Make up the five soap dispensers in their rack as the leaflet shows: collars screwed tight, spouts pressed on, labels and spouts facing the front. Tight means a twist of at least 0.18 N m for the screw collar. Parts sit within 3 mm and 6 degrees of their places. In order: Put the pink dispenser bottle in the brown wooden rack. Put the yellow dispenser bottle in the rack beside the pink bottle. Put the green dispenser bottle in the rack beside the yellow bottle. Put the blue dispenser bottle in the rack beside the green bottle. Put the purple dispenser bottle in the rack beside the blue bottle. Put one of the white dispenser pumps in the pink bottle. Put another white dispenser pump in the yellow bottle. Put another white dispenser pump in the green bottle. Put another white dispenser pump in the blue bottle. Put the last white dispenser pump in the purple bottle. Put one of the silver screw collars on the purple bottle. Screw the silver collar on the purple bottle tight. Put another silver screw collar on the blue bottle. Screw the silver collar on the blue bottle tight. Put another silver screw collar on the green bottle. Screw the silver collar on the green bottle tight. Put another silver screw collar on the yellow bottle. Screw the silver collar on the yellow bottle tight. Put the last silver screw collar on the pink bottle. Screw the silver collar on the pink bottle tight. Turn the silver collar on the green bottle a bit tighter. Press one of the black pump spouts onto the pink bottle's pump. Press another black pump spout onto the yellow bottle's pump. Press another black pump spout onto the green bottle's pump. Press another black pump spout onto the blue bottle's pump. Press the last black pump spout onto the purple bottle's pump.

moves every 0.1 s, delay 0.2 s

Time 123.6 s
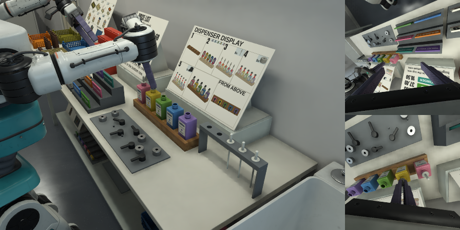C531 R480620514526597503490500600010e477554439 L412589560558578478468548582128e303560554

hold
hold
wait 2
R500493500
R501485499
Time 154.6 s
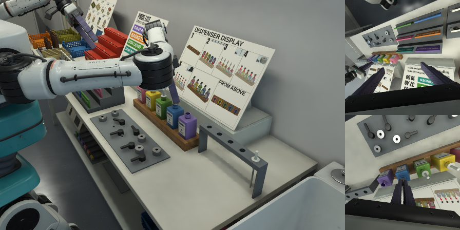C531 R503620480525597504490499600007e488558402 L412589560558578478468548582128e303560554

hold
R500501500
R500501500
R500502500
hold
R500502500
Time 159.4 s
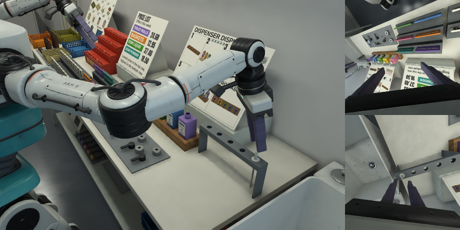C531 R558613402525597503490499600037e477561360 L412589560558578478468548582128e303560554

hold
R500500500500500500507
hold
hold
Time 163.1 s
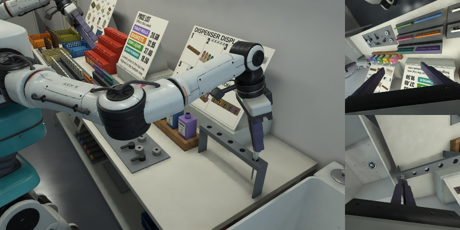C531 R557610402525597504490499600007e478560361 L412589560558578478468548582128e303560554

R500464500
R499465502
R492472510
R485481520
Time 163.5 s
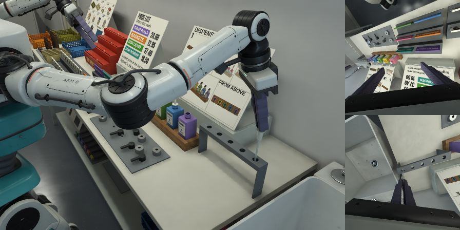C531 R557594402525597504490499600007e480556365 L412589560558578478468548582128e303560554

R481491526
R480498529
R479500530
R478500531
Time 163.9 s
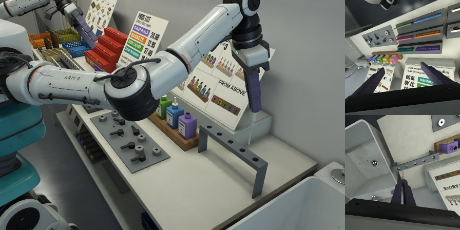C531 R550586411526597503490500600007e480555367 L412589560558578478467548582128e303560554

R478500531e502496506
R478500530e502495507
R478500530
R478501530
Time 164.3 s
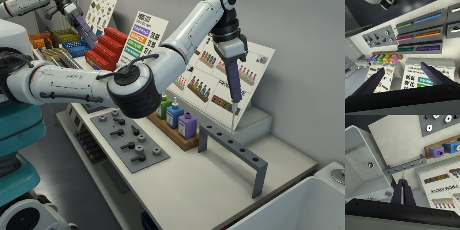C531 R541586425526597503490499600007e481554370 L412589560558578478468548582128e303560554

R478500530
R478500530
R478500530
R478500529
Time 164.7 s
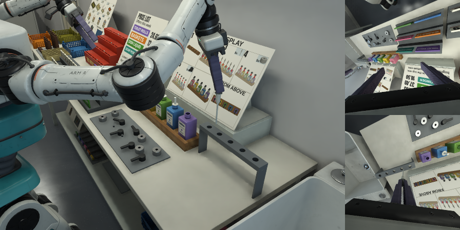C531 R531586438525597503490499600007e484553376 L412589560558578478468548582128e304560554

R478500529
R478501530
R479501529
R480501526
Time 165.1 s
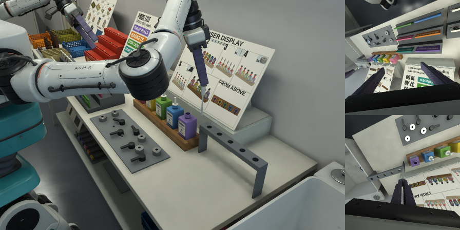C531 R521587451525597503490499600007e486551384 L412589560558578478467548582128e304560554

R485505519500500500500e501495513
R492510512
R496510505
R499508501
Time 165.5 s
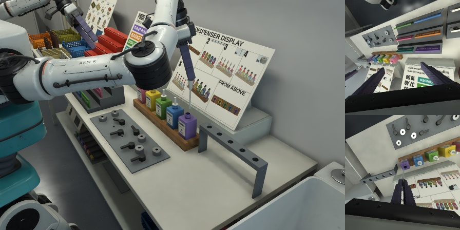C531 R513588461526597502491500600007e486550390 L411589560558578478467548582128e304560554

hold
R500502500
hold
R500500500
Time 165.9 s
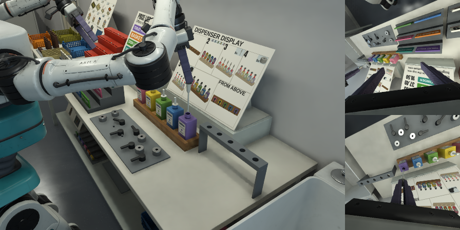C531 R513591462525597503490499600007e486551390 L412589560558578478468548582128e304560554

hold
R501501500
R501503500500500501500
R501505500
R501506500
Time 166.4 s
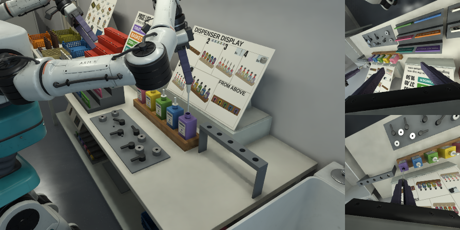C531 R513592462525597503490499600007e486551390 L412589560558578478468548582128e304560554

R500506500
R500505500
R500505500
R500506500
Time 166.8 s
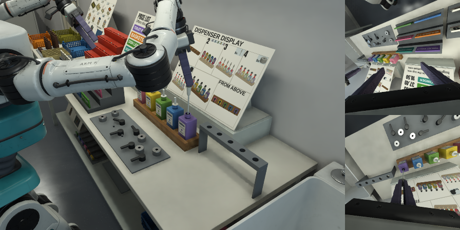C531 R513594462524597503490499600007e487552389 L412589560558578478468548582128e304560554

R500506500
R500505500
R500505500
R500505500
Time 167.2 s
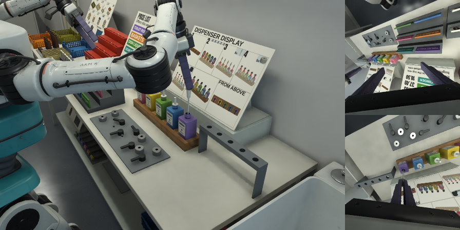C531 R513597462524597503490499600007e487553389 L412589560558578478468548582128e304560554

R500505500
R500505500
R500505500
R500505500
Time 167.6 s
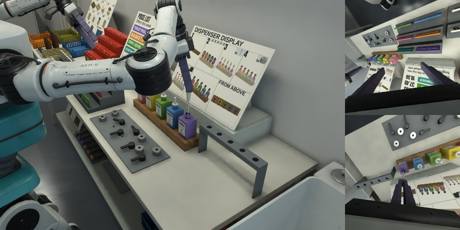C531 R513599462524597503490499600007e487554388 L412589560558578478468548582128e304560554

R500505500
R500505500
R500505500
R500505500
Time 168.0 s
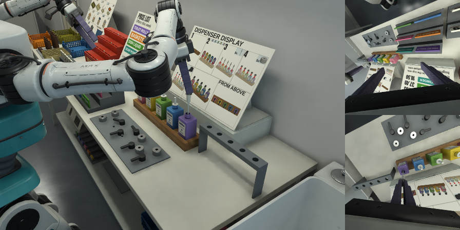C531 R513602462524597503490499600007e487555388 L412589560558578478468548582128e304560554

R500506500
R500506500
R500505500
R500505500
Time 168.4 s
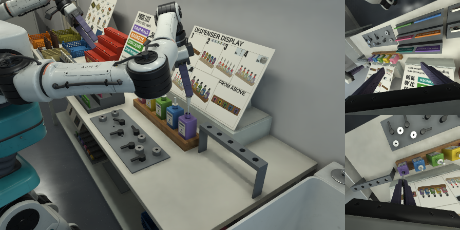C531 R513604462524597503490499600007e487555388 L412589560558578478468548582128e304560554

R500505500
R500505500
R500506500
R500506500
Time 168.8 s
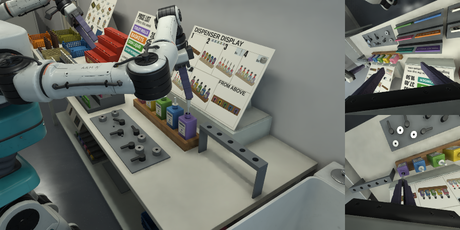C531 R513607462524597503490499600007e487556387 L412589560558578478468548582128e304560554

R500506500
R500505500
R500505500
R500505500
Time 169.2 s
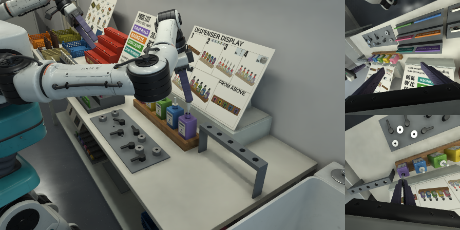C531 R513609462524597503490499600007e487557387 L412589560558578478468548582128e304560554

R500505500
R500505500
R500506500
R500506500
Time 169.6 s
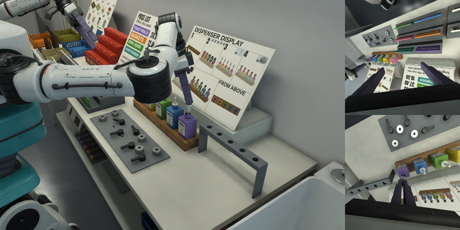C531 R513611462524597503490499600007e487558387 L412589560558578478468548582128e304560554

R500505500
R500505500
R500505500
R500505500
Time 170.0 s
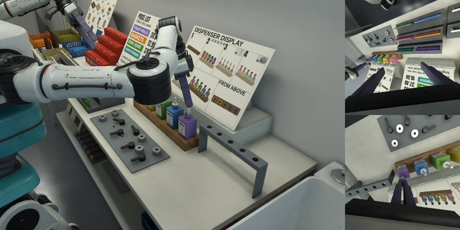C531 R513614462524597503490499600007e487559386 L412589560558578478468548582128e304560554

R500505500
R500506500
R500506500
R500506500
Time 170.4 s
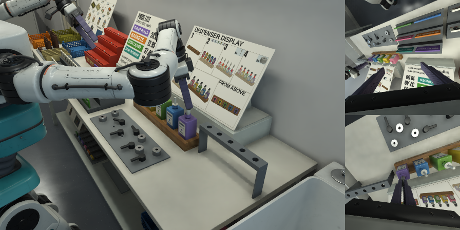C531 R513616462524597503490499600007e487559386 L412589560558578478468548582128e304560554

R500505500
R501505500
R501504500
R500503500
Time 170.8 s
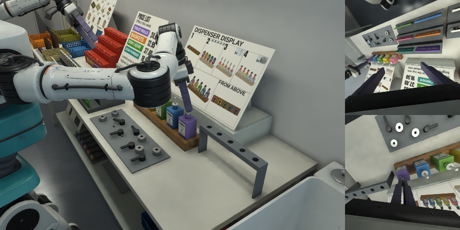C531 R513618462524597503490499600007e487560386 L412589560558578478468548582128e304560554

R500502500
R500502500
hold
R500501500
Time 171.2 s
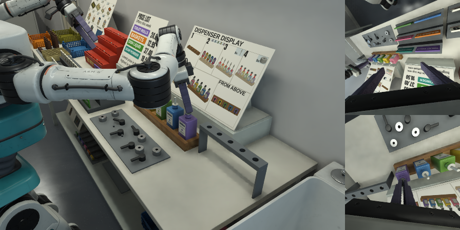C531 R513620462524597503490499600007e487561386 L412589560558578478468548582128e304560554

R500501500
R500502500
hold
hold
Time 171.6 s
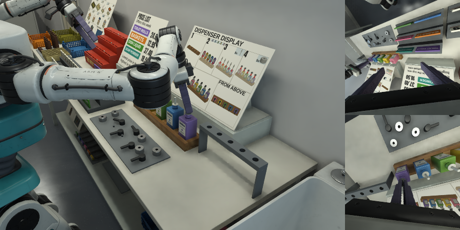C531 R513620462524597503490499600007e487561386 L412589560558578478468548582128e304560554

R500500500500500500519
hold
hold
hold
hold
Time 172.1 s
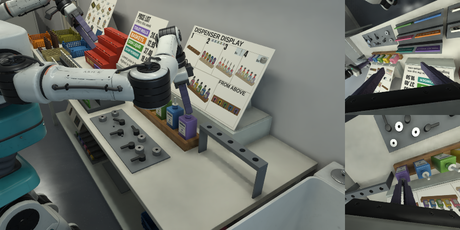C531 R513620462524597503490499600025e487561386 L412589560558578478468548582128e304560554

hold
R500493500
R499485500
R496477498500499501505
R492475495499496502509
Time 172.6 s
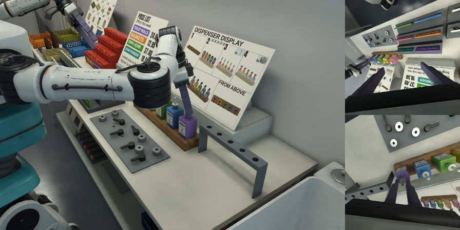C531 R513618462524597503490499600026e487560386 L412589560558578478468548582128e304560554

R483486489498491504500
R473500484498488507516
R469508481498486509500e495500479
R469512481498485509504
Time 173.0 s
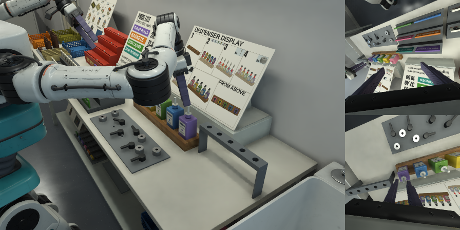C531 R508611459520598504481500598042e486559382 L412589560558578477468548582128e304560554

R471518483497486508500
R473525484497487507500
R478530486498488505500
R482533488498489504504
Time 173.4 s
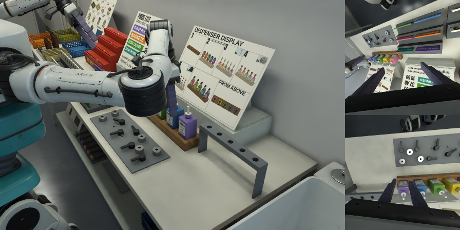C531 R494617451507600503460500592046e484560374 L412589560558578478468548582128e303560554

R485535490498490503500
R487535492499492503500
R491533494499495502500
R496529496500497501500
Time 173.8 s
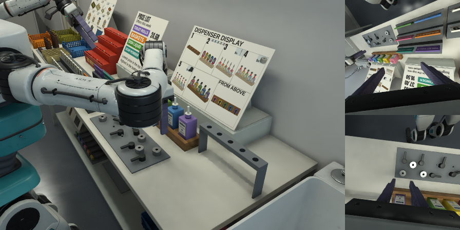C531 R486632446501600501445500584050e482564370 L412589560558578478468548582128e303560554

R499522499
R500514500500500500500
R500506500
hold
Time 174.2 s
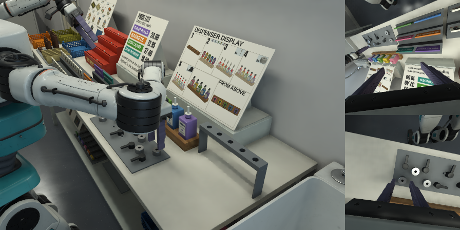C531 R485645445499600500442499581050e482566370 L412589560558578478468548582128e303560554

R500500500
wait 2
R500502500
R500505500500500500503
R500506500
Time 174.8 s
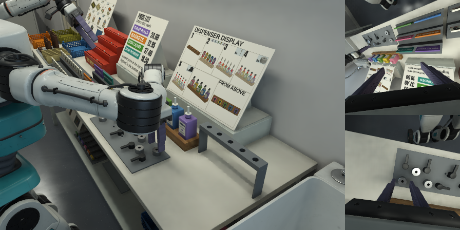C531 R485645445500600500442500582050e482566370 L412589560558578478468548582128e303560554

R501505500
R501505500500500500493
R500506500
R500506500
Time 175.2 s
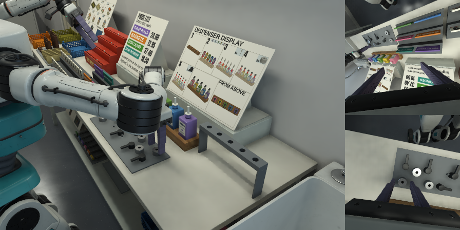C531 R485647445499600500442500582053e482567370 L412589560558578478468548582128e303560554

R500505500
R500505500
R500506500
R500505500
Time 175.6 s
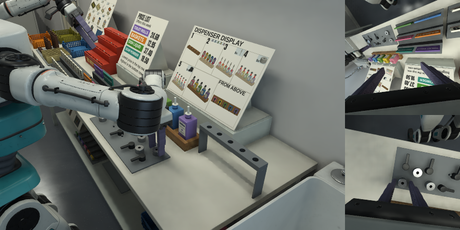C531 R485650445499600500442500581046e482568371 L412589560558578478468548582128e303560554

R500505500500500500503
hold
hold
hold
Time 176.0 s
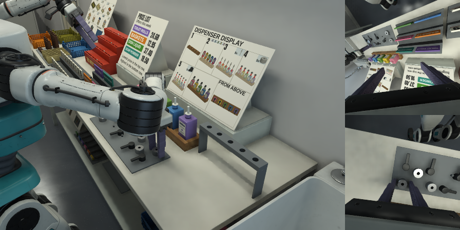C531 R485652445499600500442500582046e482568371 L412589560558578478468548582128e303560554

R500500500500500500497
hold
hold
R500500500500500500460
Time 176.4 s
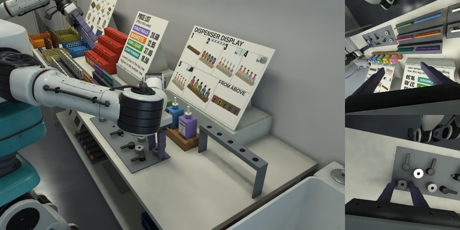C531 R485652445499600500442500582049e482568371 L412589560558578478468548582128e303560554

R500500500500500500460
R500500500500500500490
R500500500500500500490
R500500500500500500490
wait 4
R500494500
R500486500
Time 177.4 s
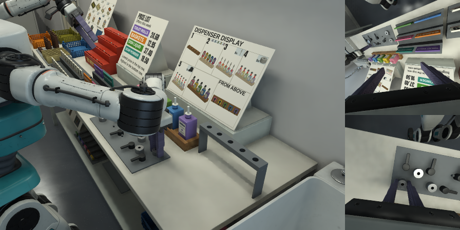C531 R485652445499600500442500582031e482568371 L412589560558578478468548582128e303560554

R501476500
R502468502
R506466504
R511466506e503490505
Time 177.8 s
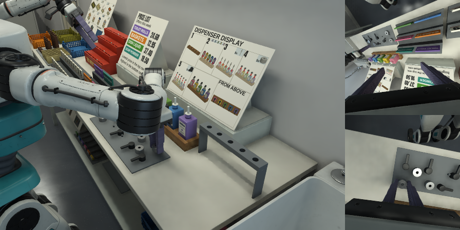C531 R485642445500600501442499582031e482566370 L412589560558578478468548582128e303560554

R515466509
R517467510
R518468510
R518468510
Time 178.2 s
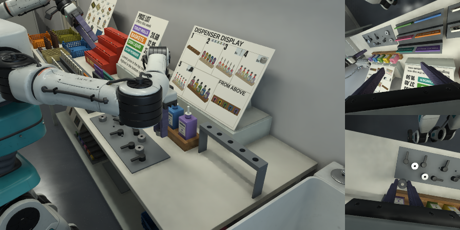C531 R490629448499600500442499581031e483562373 L412589560558578478468548582128e303560554

R519469511500500500500
R521472513
R524479516
R528486519e504491524
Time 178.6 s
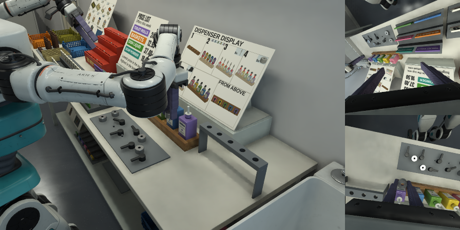C531 R499615453499600500442499581031e486559380 L412589560558578478467548582128e303560554

R528495519
R524501517
R514507511
R506510504
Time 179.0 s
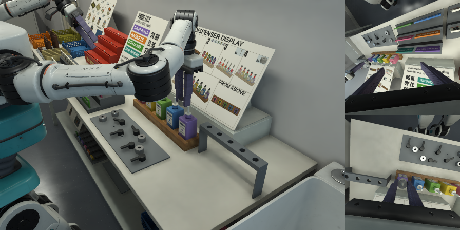C531 R510610461498600500442499581031e487557392 L412589560558578478467548582128e304561554

hold
hold
hold
R500502500
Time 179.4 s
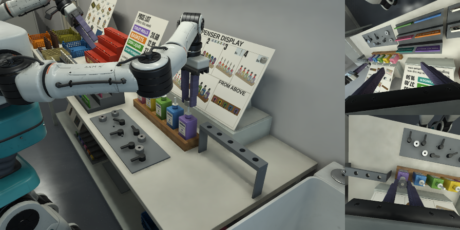C531 R513613463499600500442499581031e487557392 L412589560558578478468548582128e304561554

R499504500
R499505499
R500505499501500500500
R500505500
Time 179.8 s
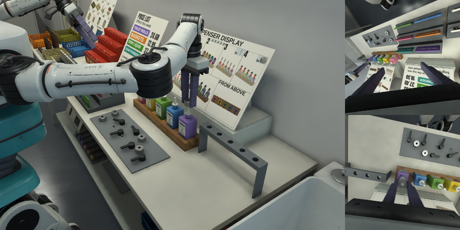C531 R513614463499600500442499581031e487558392 L412589560558578478468548582128e304561554

R500505501
R500505501
R500505500
R500505500
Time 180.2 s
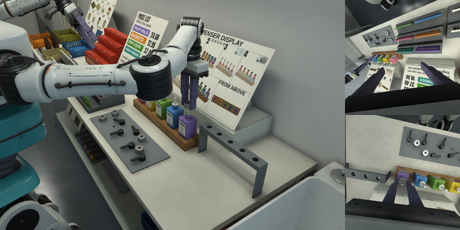C531 R513616463499600501442498581031e487559391 L412589560558578478468548582128e304561554

R500506500
R499505500
R500503500
R500502500
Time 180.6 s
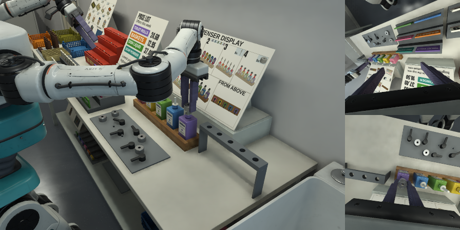C531 R513618463499600501442499581031e487560391 L412589560558578478468548582128e304561554

R500502500
R500502500
R500502499
R500503499
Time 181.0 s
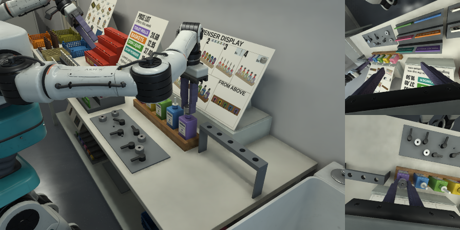C531 R513619463499600501442499581031e487560391 L412589560558578478468548582128e304561554

R500503500
R499503500
R499503500
R500503500
